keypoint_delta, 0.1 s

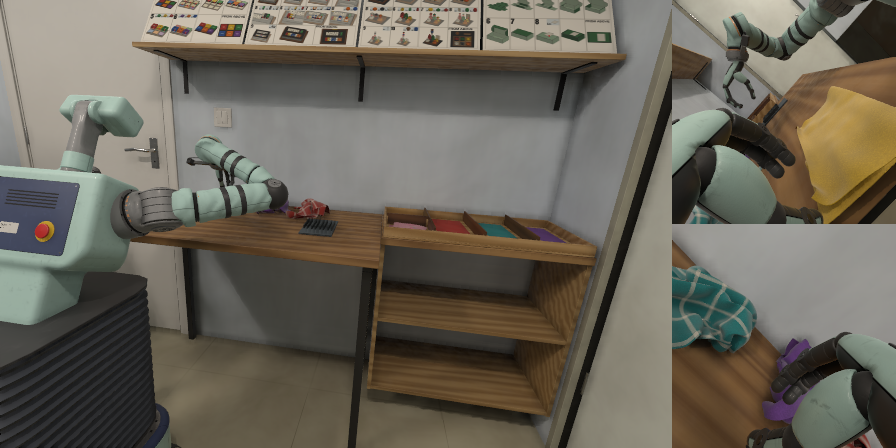R -404 221 1246, 3 97 25, 15 -25 96, 33, tips 13 16 105, 18 62 105, 3 62 105. L -858 296 1271, 44 89 -11, -86 46 22, 38, tips 13 -14 105, 18 -65 105, 3 -65 106. Base. Camera 1158, 2 27 96, 100 -6 0

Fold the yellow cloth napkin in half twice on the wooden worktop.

R500500500501499504499501495t500500500i500500500m500500500 L497519500518496493520481493t500502500i500499500m500498500 B500500500
